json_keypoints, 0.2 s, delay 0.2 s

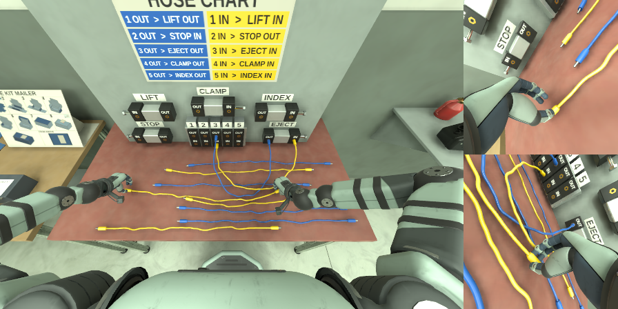R 432 -208 848, 11 -11 -99, 94 35 7, 8, tips 10 27 104, 21 48 106, 5 49 105, -8 36 46. L 437 462 865, 2 8 -100, -100 6 -1, 21, tips 13 -23 104, 20 -56 106, 5 -56 105, -8 -34 55. Base. Head 0 54. Camera 127 1 1546, 58 0 -81, 0 -100 0
{"right": {"points": [418.6, -195.5, 966.6, 418.7, -213.0, 847.1, 445.3, -203.2, 849.0], "thumb": [10.3, 27.4, 104.4], "index": [21.2, 47.8, 105.7], "middle": [4.5, 48.9, 105.1], "ring": [-8.2, 35.8, 46.4]}, "left": {"points": [435.0, 452.5, 984.7, 416.8, 463.6, 864.8, 457.8, 461.1, 865.4], "thumb": [12.6, -22.6, 104.4], "index": [19.7, -56.2, 105.7], "middle": [5.2, -56.4, 105.4], "ring": [-8.4, -33.9, 55.4]}, "base": [0.0, 0.0, 0.000], "head": [0.002, 0.947]}

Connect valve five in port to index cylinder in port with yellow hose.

{"right": {"points": [418.3, -195.4, 966.6, 422.4, -211.5, 847.4, 441.1, -204.5, 848.8], "thumb": [13.9, 44.7, 98.4], "index": [18.6, 38.1, 101.9], "middle": [4.3, 41.1, 101.5], "ring": [-8.2, 35.4, 46.7]}, "left": {"points": [435.5, 455.1, 983.3, 417.1, 466.2, 863.4, 458.5, 463.7, 864.0], "thumb": [12.3, -21.9, 104.8], "middle": [5.0, -56.3, 105.4], "ring": [-8.4, -33.9, 55.3]}, "base": [-0.2, 0.0, 0.000]}
